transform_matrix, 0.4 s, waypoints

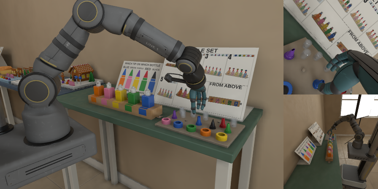R 504 -256 66, 0 0 -100, 98 19 0, 39, tips 13 13 104, 20 63 105, 5 66 105. Base. Camera -98 -661 329, 62 74 -28, 76 -65 -4
matrix: -0.191 0.982 -0.001 0.504 0.982 0.191 0.002 -0.256 0.002 -0.001 -1.000 0.066; gripper: 0.039; thumb: 0.013 0.013 0.104; index: 0.020 0.063 0.105; middle: 0.005 0.066 0.105
base: 0.000 0.000 0.000

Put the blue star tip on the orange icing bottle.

matrix: -0.190 0.982 0.001 0.501 0.982 0.190 -0.002 -0.265 -0.002 0.001 -1.000 0.060; gripper: 0.032; thumb: 0.013 0.018 0.104; index: 0.020 0.061 0.105; middle: 0.005 0.062 0.105
